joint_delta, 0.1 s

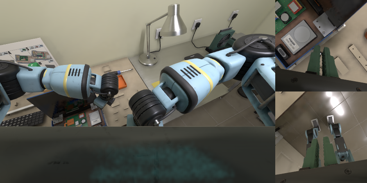R joints 100 13 -103 132 -100 81 -61, 227 -22 972, 0 0 -100, 0 -100 0, 11. L joints 91 30 -107 109 -113 95 -34, 391 192 893, 6 39 -92, 89 -43 -12, 7. Torso joints 503. Base. Head 0 54. Camera 106 0 1417, 58 0 -81, 0 -100 0

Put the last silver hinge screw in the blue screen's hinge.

R500500500501500500500500 L494459511458544528587494 B500500500 E500500
